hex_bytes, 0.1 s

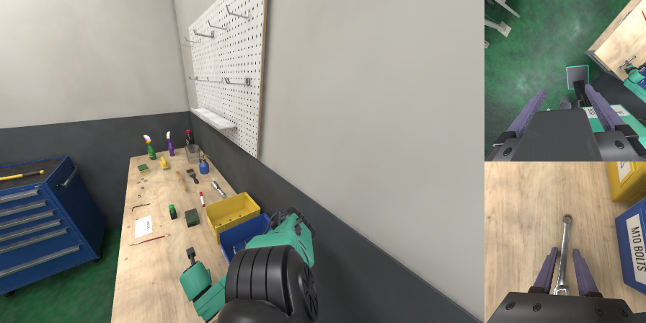R -159 687 324, -16 90 41, 93 0 36, 31. L -376 93 -190, 0 100 0, 27 0 96, 80. Camera 701, 0 47 88, 100 0 0

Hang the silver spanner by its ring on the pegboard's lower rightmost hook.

8037F77FC800800800FFF800800800800800800000
